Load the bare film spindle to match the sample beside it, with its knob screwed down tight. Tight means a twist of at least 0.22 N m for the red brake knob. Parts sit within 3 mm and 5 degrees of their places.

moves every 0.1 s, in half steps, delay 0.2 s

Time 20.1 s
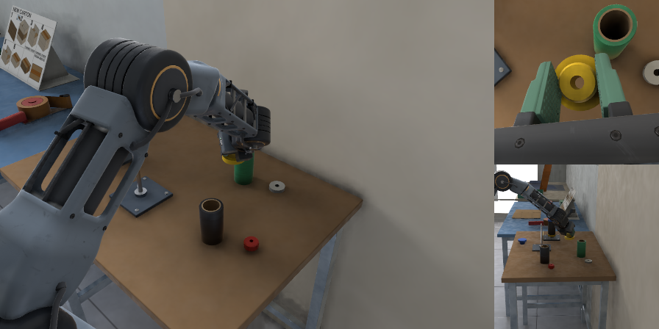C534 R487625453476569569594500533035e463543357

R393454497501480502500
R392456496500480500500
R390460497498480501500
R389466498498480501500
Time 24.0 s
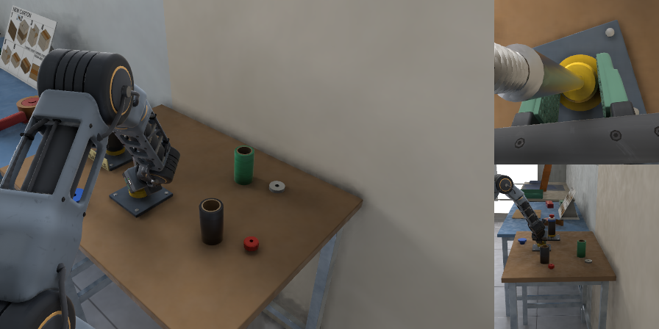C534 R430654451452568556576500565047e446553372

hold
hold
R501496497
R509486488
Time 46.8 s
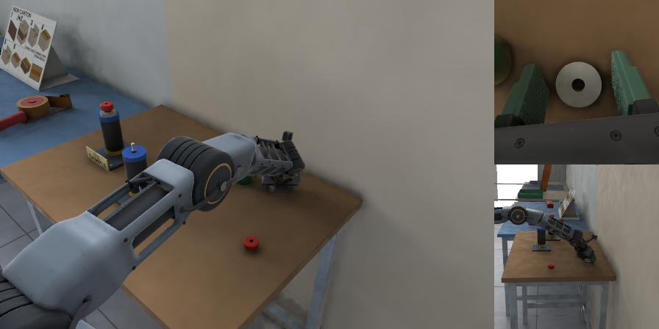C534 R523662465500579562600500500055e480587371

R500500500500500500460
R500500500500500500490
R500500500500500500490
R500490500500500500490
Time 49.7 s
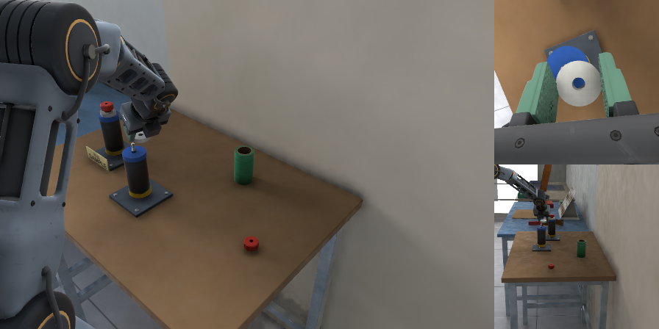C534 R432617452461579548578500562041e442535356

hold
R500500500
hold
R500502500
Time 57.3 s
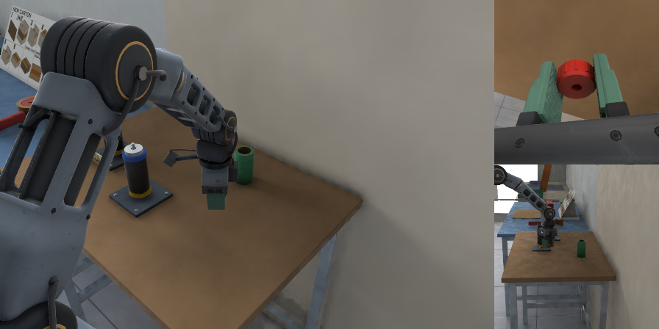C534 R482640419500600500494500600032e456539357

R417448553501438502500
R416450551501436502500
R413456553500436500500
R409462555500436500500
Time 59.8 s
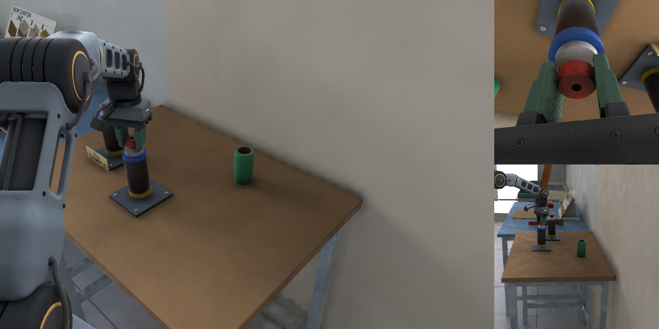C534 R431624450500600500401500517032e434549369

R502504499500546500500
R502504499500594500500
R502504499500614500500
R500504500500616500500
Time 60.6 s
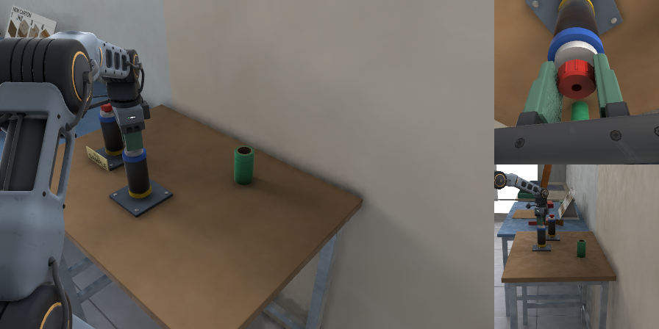C534 R431624450500600500475500597032e434549369

R502504499500618500500
R502504499500616500500
R502504499500616500500
R500504500500616500500
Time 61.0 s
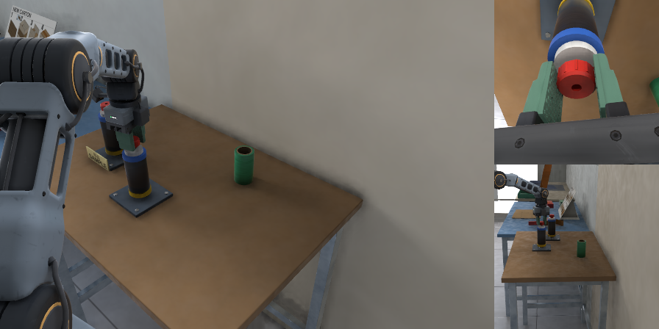C534 R431624450500600500556500583032e434549369

R500504500500616500500
R500504500500618500500
R502504499500618500500
R502504499501616502500
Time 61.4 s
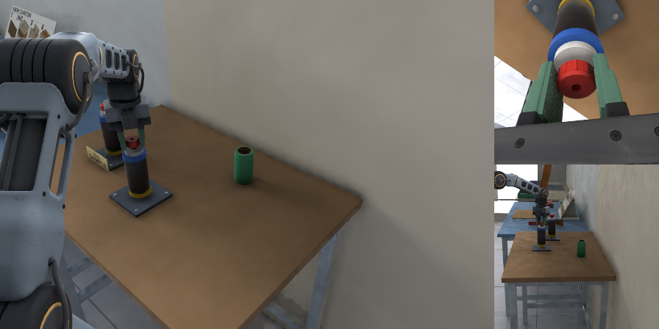C534 R431624450500600500599500514032e434549369

R502504499500616500500
R502504499500616500500
R502504499500616500500
R502504499500616500500
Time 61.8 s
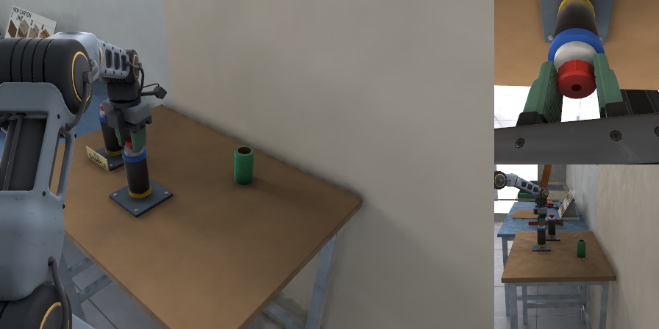C534 R431625450500600500577500436032e434549369

R502504499500618500500
R502504499500618500500
R502504499500616500500
R502504499500616500500
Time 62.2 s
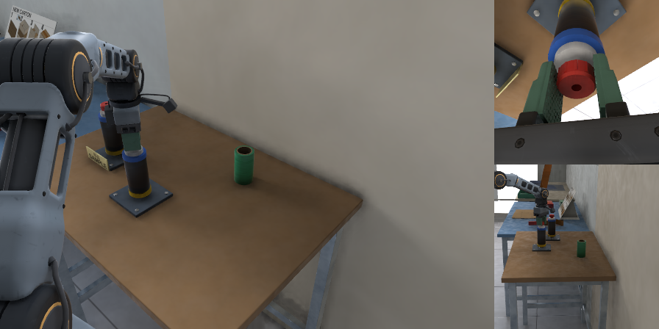C534 R431625450500600500514500401032e434549369

R502504499500618500500
R502504499500618500500
R502504499500616500500
R502504499500608500500
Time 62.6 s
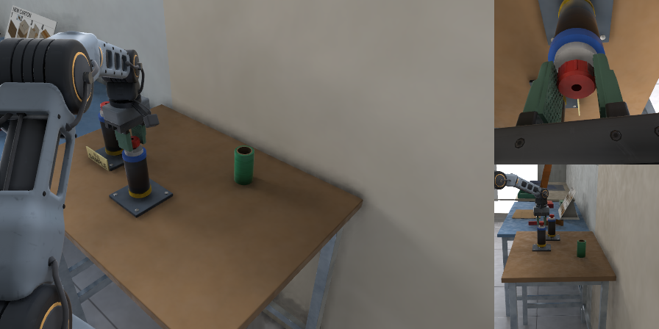C534 R431625450500600500428500430032e434549369

R502504499500570500500
R502504499500528500500
hold
hold
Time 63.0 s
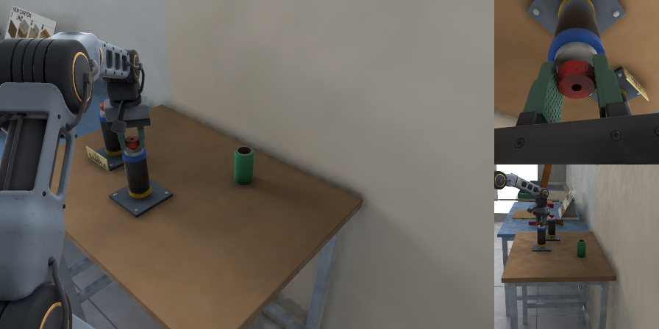C534 R431625450500600500403500474032e434549369

R502504499500502500515
R502504499500502500511
hold
hold
R500498500500492500500
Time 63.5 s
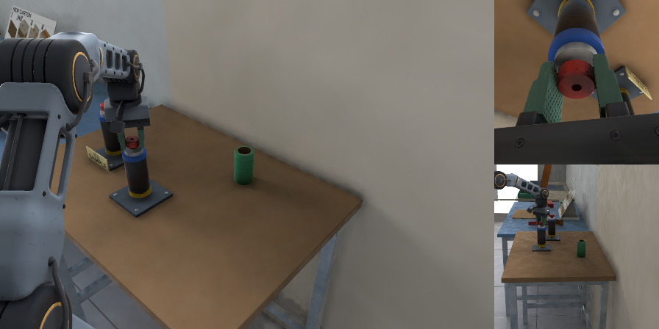C534 R431625450500600500403500475040e434549369

R500498500500450500500
R500500500500406500500
R500500500502384499500
R500500500500378500500
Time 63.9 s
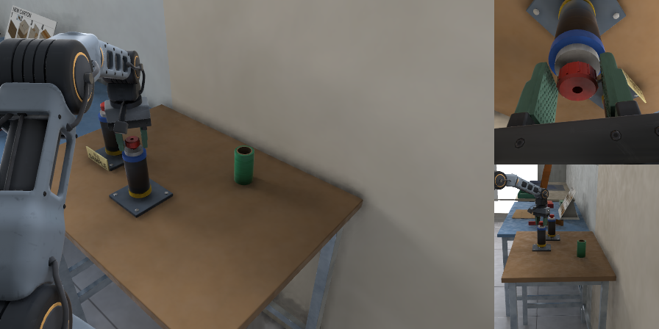C534 R432625450500600500408500462043e434549369

R500498500500378500500
R500500500500378500500
R502500499500378500500
R502500499500378500500
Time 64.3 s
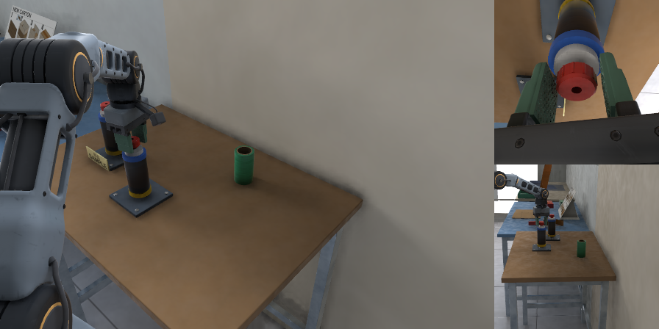C534 R431625450500600500469500405043e434549369

R500500500500378500500
R500500500500378500500
R500500500500378500500
R500500500500380500500
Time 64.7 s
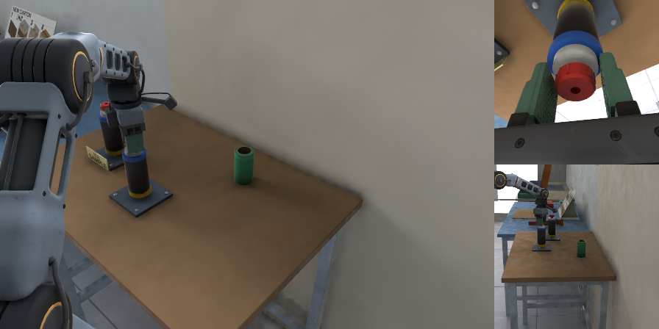C534 R432625450500600500563500423043e434549369

R500500500500380500500
R500500500500378500500
R500500500500378500500
R500500500500378500500
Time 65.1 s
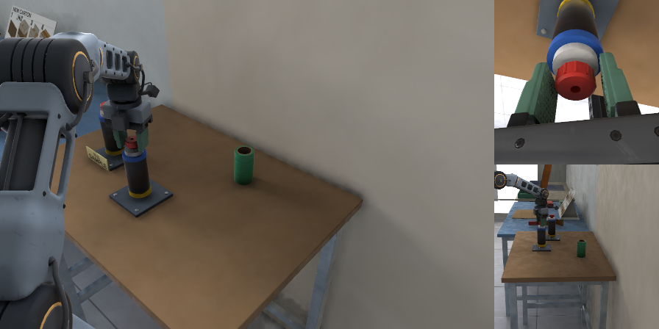C534 R432625450500600500599500488043e434549369

R500500500500378500500
R500500500500378500500
R500500500500378500500
R500500500500378500500
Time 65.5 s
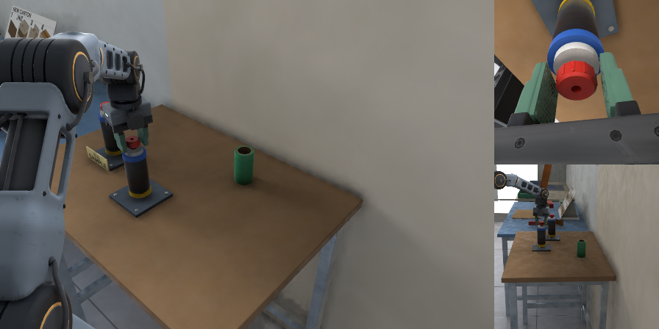C534 R431625450500600500572500570043e434549369

R500500500502380499500
R500500500502378499500
R500500500500378500500
R500500500500378500500
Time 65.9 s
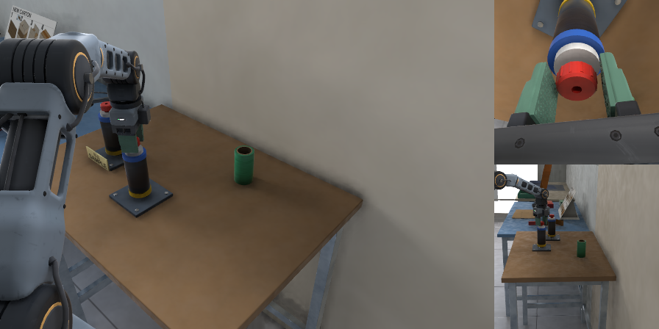C534 R431625450500600500481500598043e434549369

R502500499500380500500
R502498499500386500500
R500500500500428500500
R500500500500472500500
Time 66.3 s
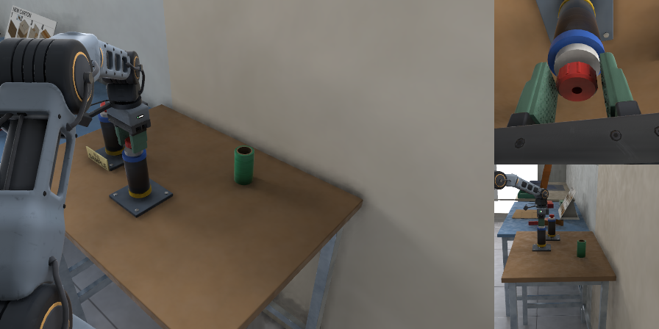C534 R431625450500600500417500556043e434549369

hold
hold
R500500500500502500460
R500500500500500500460
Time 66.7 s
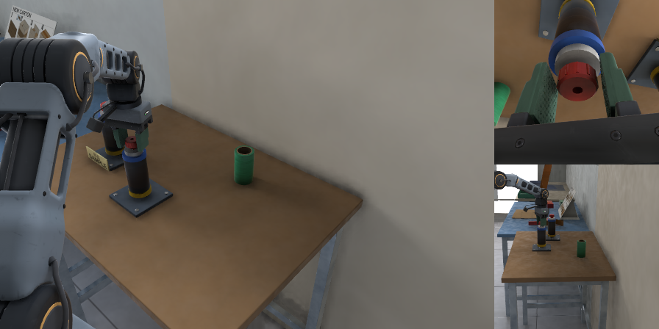C534 R432625450500600500404500527043e434549369

R500500500500500500460
hold
hold
R500500500500500500464
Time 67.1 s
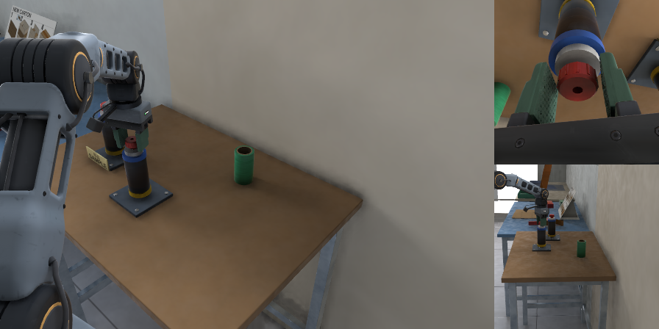C534 R431625450500600500404500527041e434549369

hold
hold
R502500499500508500500
R502500499500550500500
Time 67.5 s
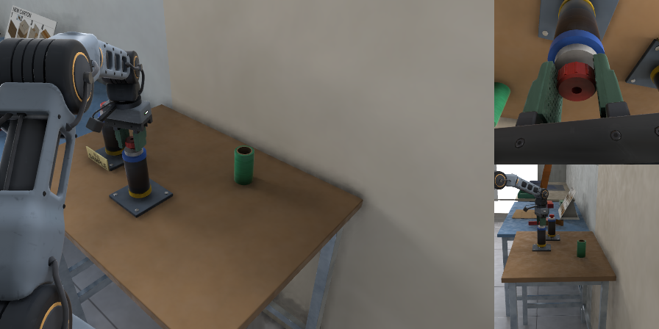C534 R431625450500600500404500527032e434549369

R502500499500594500500
R502500499500616500500
R502500499500622500500
R502500499500624500500
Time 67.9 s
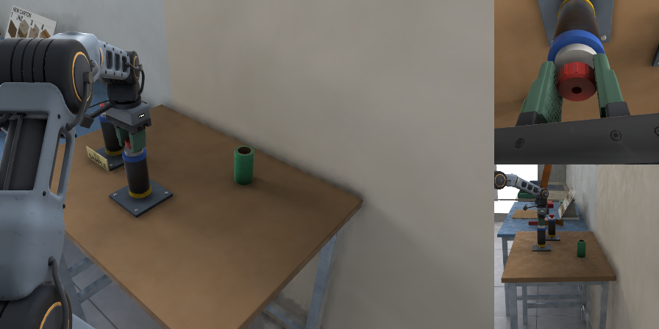C534 R431625450500600500432500574032e434549369

R502500499500624500500
R502500499500622500500
R502500499500622500500
R502500499500622500500
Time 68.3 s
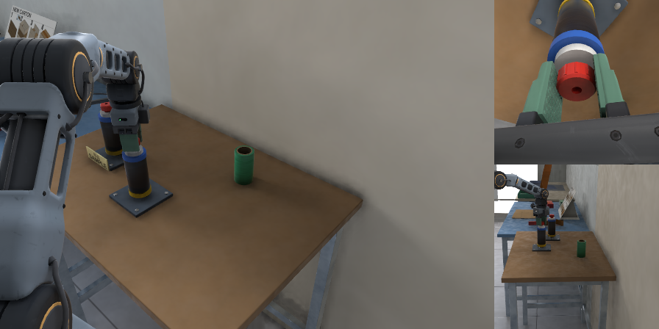C534 R431625450500600500515500599032e434549369

R502500499500622500500
R502500499500622500500
R502500499500624500500
R502500499500624500500
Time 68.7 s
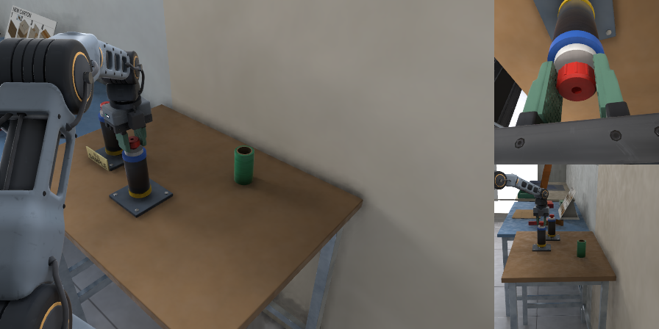C534 R431625450500600500579500561032e434549369

R501500497500622500500
R501500497500622500500
R501500497500622500500
R501500497500624500500
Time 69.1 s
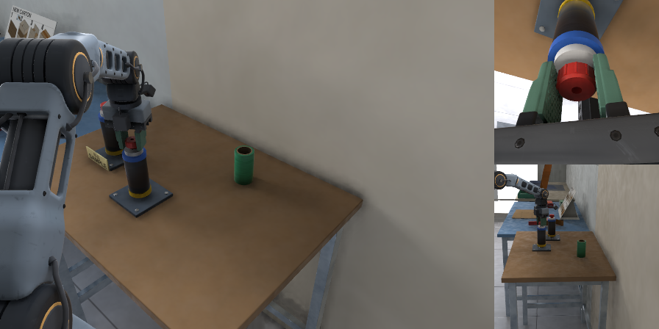C534 R431625450500600500594500466032e434549369

R501500497500624500500
R502500499500622500500
R502500499500622500500
R502500499500622500500
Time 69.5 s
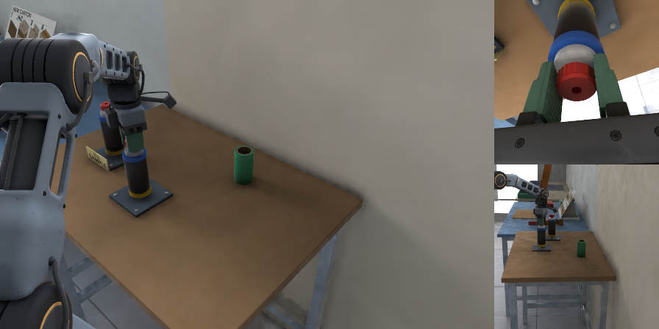C534 R431625450500600500543500410032e434549369

R502500499500622500500
R500500500500622500500
R500500500500622500500
R500500500500622500500
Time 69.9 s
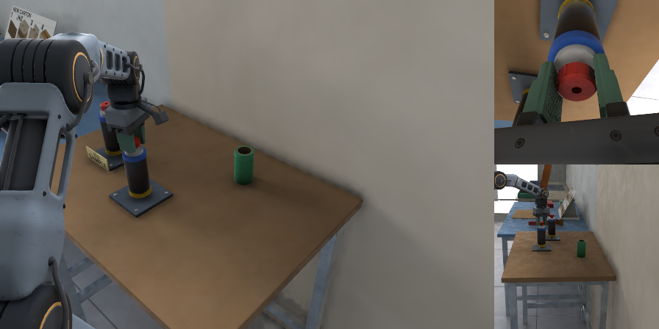C534 R431625450500600500447500415032e434549369

R502500499500614500500
R502500499500574500500
hold
hold
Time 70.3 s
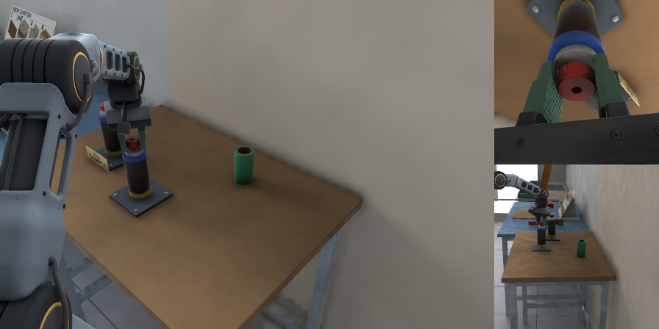C534 R431625450500600500404500473032e434549369

hold
R502500499500500500515
R502500499500500500510
hold
hold
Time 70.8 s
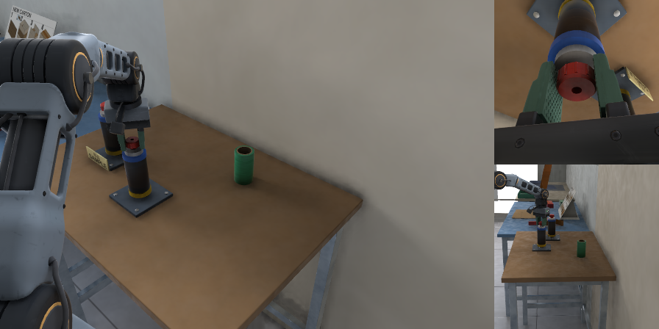C534 R431626450500600500403500476038e434549369

hold
hold
R500500500500472500500
R500500500500426500500
R500500500500392500500
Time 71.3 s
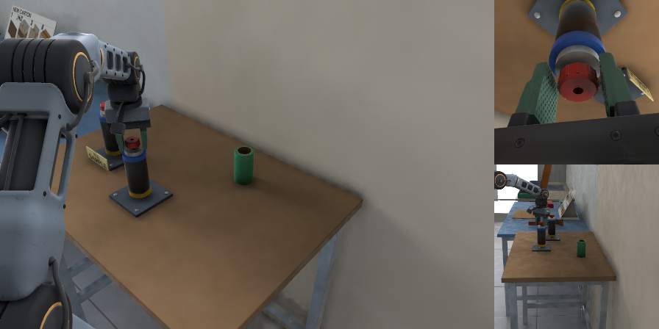C534 R432626450500600500403500474042e434549369

R500500500500380500500
R500500500500378500500
R500500500500378500500
R500500500500378500500
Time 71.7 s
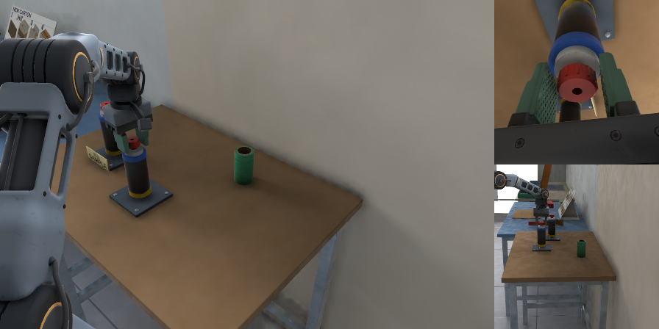C534 R432626450500600500449500414042e434549369

R500498500500378500500
R500498500500378500500
R500500500500378500500
R500500500500378500500
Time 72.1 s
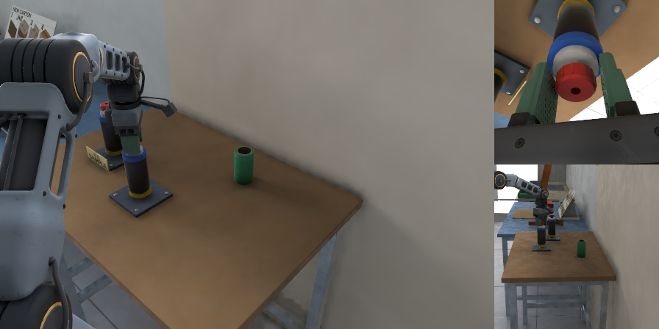C534 R432625450500600500523500403042e434549369

R500500500500378500500
R500500500500378500500
R500502500500378500500
R500500500500380500500
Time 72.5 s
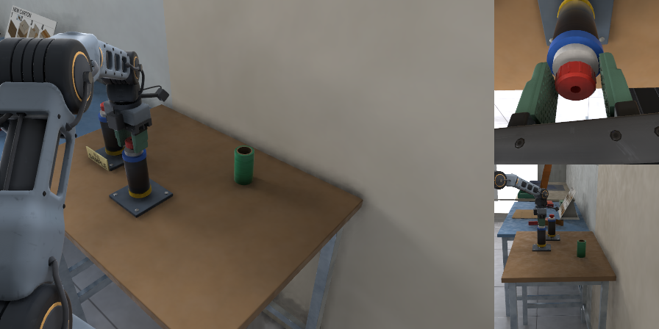C534 R431625450500600500594500467042e434549369

R500500500500378500500
R500500500500378500500
R502500499500378500500
R502500499500380500500
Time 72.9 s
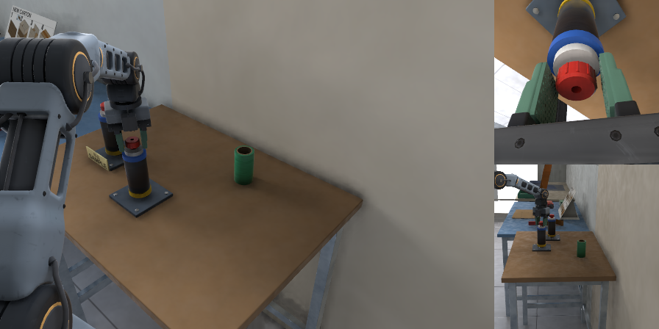C534 R431625450500600500591500542042e434549369

R500500500500378500500
R500500500500378500500
R500500500502378499500
R500498500502378499500
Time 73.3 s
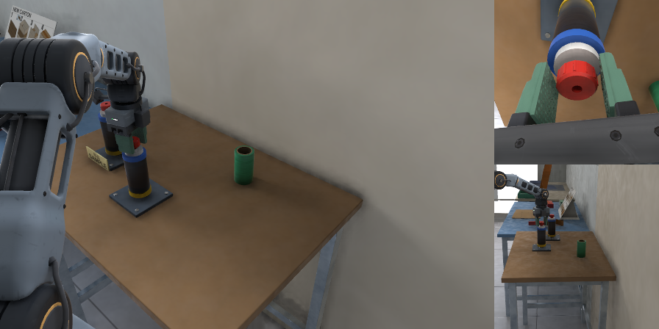C534 R432626450499600500514500599042e434549369

R500498500500378500500
R500500500500378500500
R500500500500378500500
R500500500500406500500
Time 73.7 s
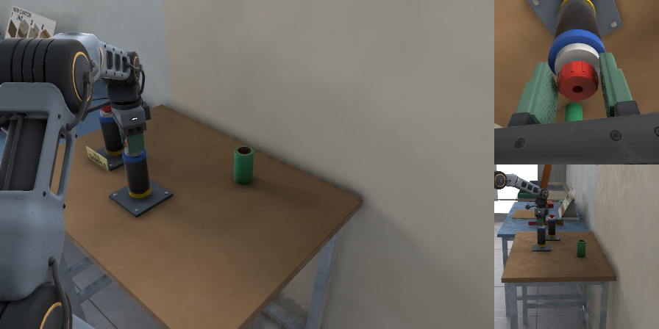C534 R431625450500600500440500580042e434549369

R500500500500454500500
R500500500500488500500
hold
hold
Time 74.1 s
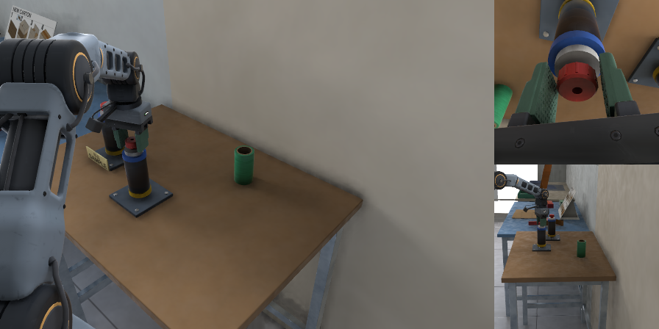C534 R431626450500600500404500528042e434549369

R500500500500500500460
R500500500500500500460
R500500500500500500460
R500500500500500500462
hold
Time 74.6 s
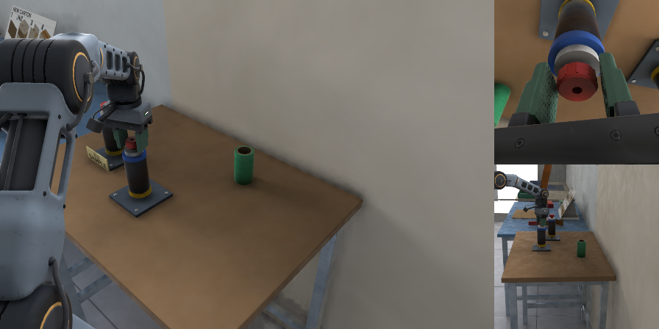C534 R431626450500600500404500527038e434549369

hold
R502500499500526500500
R502500499500574500500
R500500500500608500500
